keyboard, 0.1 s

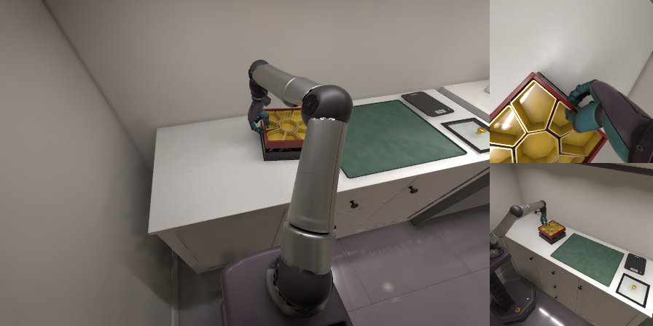R 95 548 654, 62 78 10, -77 63 -12, 14, tips 19 47 119, 23 77 126, 6 75 125, -10 40 66, -21 39 60. Base. Camera 652, 0 77 63, 100 0 0

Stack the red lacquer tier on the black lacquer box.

> f6 w1 x14
